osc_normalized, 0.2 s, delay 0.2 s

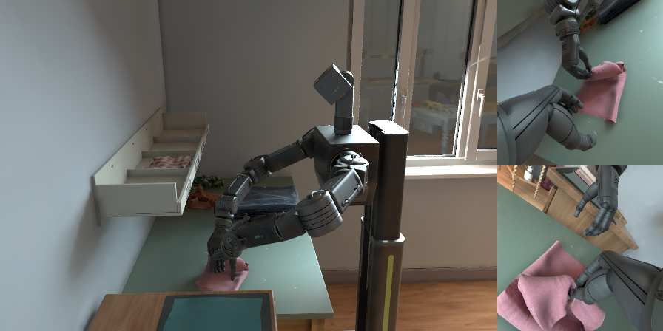R 491 87 60, 0 0 -100, 36 93 0, 0, tips 11 28 105, 14 41 105, 4 41 106, -11 39 103, -24 40 92. L 470 229 94, 0 0 -100, -56 83 0, 50, tips 13 -8 104, 17 -71 105, 3 -71 105, -11 -71 102, -23 -73 92. Base. Camera 425 1480 867, -3 -95 -31, -100 3 -2

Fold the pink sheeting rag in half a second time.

[0.007, 0.020, -0.047, -0.014, -0.002, -0.030, 1.00, 0.000, 0.000, 0.000, 0.000, 0.000, 0.000, 0.000, 0.000, 0.000, 0.000, 0.000, 0.000, 0.000, 0.000, 0.000, 0.000, 0.000, 0.000, 0.000, 0.000, 0.000, -0.23, 0.000, 0.000, 0.000, 0.000, 0.000, 0.000, 0.000, 0.000, 0.000, 0.000, 0.000, 0.000, 0.000, 0.000, 0.000, 0.000, 0.000, 0.000]
